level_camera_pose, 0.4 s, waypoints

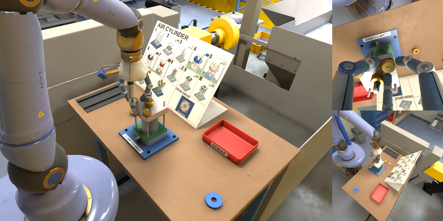R -90 481 638, 0 100 0, 8 0 100, 35, tips 0 -26 147, 22 13 147, -22 13 146. Base. Camera 646, 2 64 77, 100 -3 0
R478620410500600500508500600035t500500500i500500500m500500500 B500500500

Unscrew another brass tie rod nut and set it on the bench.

R478620410500600500508500600025t500505499i496497499m503498499
